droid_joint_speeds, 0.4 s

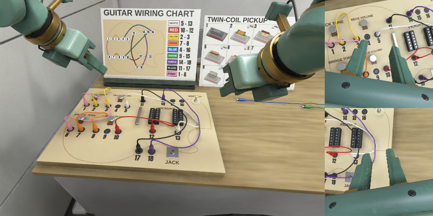R joints 141 48 -104 132 -123 87 -130, 481 -154 207, 60 11 -79, 18 -98 0, 24. L joints 118 50 -84 108 112 -87 57, 575 175 217, 52 -29 -81, -49 -87 -1, 35. Torso joints 246. Base. Head 0 41. Camera 190 0 408, 75 0 -66, 0 -100 0

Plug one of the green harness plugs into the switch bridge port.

[0.00, 0.01, 0.00, 0.01, 0.00, 0.00, 0.00, 0.78, 0.00, -0.01, 0.00, 0.00, 0.00, 0.00, 0.01, 0.68, 0.000, -0.003, -0.033, 0.019, 0.00, 0.00]
